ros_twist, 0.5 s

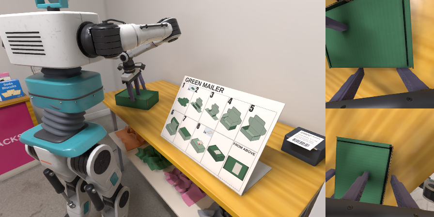R 442 -71 857, 20 0 -98, -98 0 -20, 63. L 598 -5 832, 1 -34 -94, 1 94 -34, 90. Base. Camera -468 -657 1264, 83 37 -42, 39 -92 -3

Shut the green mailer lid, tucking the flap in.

right_twist: {linear: {x: 0.020, y: -0.001, z: -0.002}, angular: {x: -0.01, y: -0.04, z: 0.00}}
right_gripper: {position: 0.046}
left_twist: {linear: {x: 0.000, y: 0.000, z: 0.000}, angular: {x: 0.00, y: 0.00, z: 0.00}}
left_gripper: {position: 0.090}
cmd_vel: {linear: {x: 0.000, y: 0.000}, angular: {z: 0.000}}
